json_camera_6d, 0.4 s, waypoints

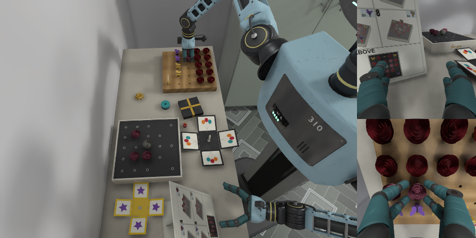R 49 -331 1170, 1 53 85, 5 85 -53, 27, tips 19 -22 131, 19 22 131, -19 22 131, -19 -22 131. L 167 305 782, -94 -2 33, 20 -83 52, 112, tips 19 66 131, 19 -66 131, -19 -66 131, -19 66 131. Base. Camera 1642, -1 -53 -85
{"right": {"position": [0.049, -0.331, 1.170], "rotation": [0.999, -0.048, 0.019, 0.050, 0.847, -0.529], "gripper": 0.027, "thumb": [0.019, -0.022, 0.131], "index": [0.019, 0.022, 0.131], "middle": [-0.019, 0.022, 0.131], "ring": [-0.019, -0.022, 0.131]}, "left": {"position": [0.167, 0.305, 0.782], "rotation": [-0.261, -0.554, -0.791, 0.199, -0.833, 0.517], "gripper": 0.112, "thumb": [0.019, 0.066, 0.131], "index": [0.019, -0.066, 0.131], "middle": [-0.019, -0.066, 0.131], "ring": [-0.019, 0.066, 0.131]}, "base": [0.000, 0.000, 0.000]}

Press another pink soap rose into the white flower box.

{"right": {"position": [0.049, -0.329, 1.173], "rotation": [0.999, -0.048, 0.019, 0.050, 0.848, -0.528], "gripper": 0.023, "thumb": [0.019, -0.018, 0.131], "index": [0.019, 0.019, 0.131], "middle": [-0.019, 0.018, 0.131], "ring": [-0.019, -0.018, 0.131]}, "left": {"position": [0.167, 0.305, 0.782], "rotation": [-0.261, -0.552, -0.792, 0.199, -0.834, 0.515], "gripper": 0.112, "thumb": [0.019, 0.066, 0.131], "index": [0.019, -0.066, 0.131], "middle": [-0.019, -0.066, 0.131], "ring": [-0.019, 0.066, 0.131]}, "base": [0.000, 0.000, 0.000]}
